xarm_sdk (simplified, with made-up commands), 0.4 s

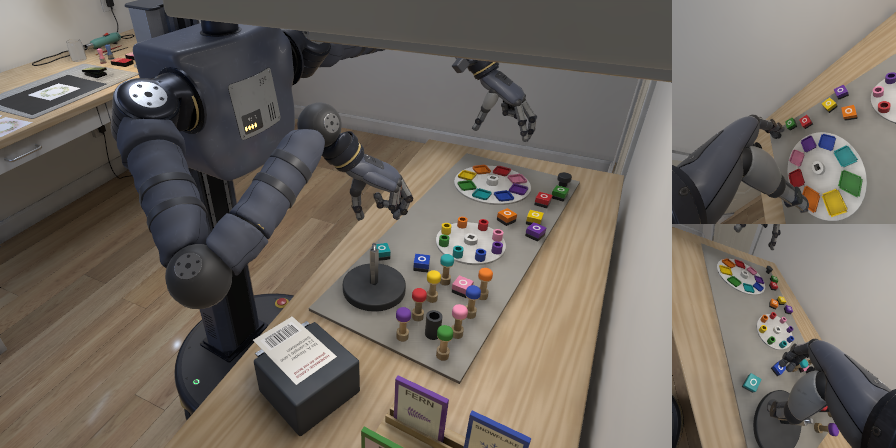R 422 -16 932, -1 -1 -100, 74 67 -1, 53, tips 15 13 124, 23 80 125, 6 81 125, -10 40 66, -21 39 60. L 506 401 952, 0 0 -100, -100 -7 0, 96, tips 15 12 123, 23 -106 124, 6 -106 125, -10 -40 66, -22 -39 60. Base. Camera 838 -717 1479, -49 66 -58, 82 57 -4
right.set_servo_cartesian([421.6, -15.8, 931.9, -179.5, 0.0, 132.2])
right.set_gripper_position(467)
right.move_thumb(15.1, 12.9, 124.2)
right.move_index(23.4, 80.4, 125.1)
right.move_middle(6.0, 80.8, 125.3)
right.move_ring(-10.0, 40.1, 66.3)
right.move_little(-21.4, 39.0, 59.6)
left.set_servo_cartesian([505.6, 400.9, 952.5, -179.9, -0.1, -86.0])
left.set_gripper_position(850)
left.move_thumb(15.1, 12.3, 123.0)
left.move_index(23.2, -105.6, 124.3)
left.move_middle(6.1, -106.3, 125.3)
left.move_ring(-10.1, -40.4, 66.3)
left.move_little(-21.7, -38.9, 60.0)
base.move(0.0, 0.0, 0.0)

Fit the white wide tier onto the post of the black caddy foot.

right.set_servo_cartesian([420.7, 8.0, 917.5, -179.7, 0.1, 134.2])
right.set_gripper_position(468)
right.move_thumb(15.2, 12.6, 124.2)
right.move_index(23.4, 80.6, 125.2)
right.move_middle(6.0, 80.6, 125.9)
right.move_ring(-10.1, 40.2, 66.4)
right.move_little(-21.1, 39.0, 60.1)
left.set_servo_cartesian([505.5, 400.7, 952.6, -179.9, -0.1, -86.0])
left.move_thumb(15.0, 12.0, 123.1)
left.move_index(23.1, -105.7, 124.2)
left.move_middle(6.2, -106.3, 125.3)
left.move_ring(-10.2, -40.6, 66.2)
left.move_little(-20.9, -38.6, 60.6)
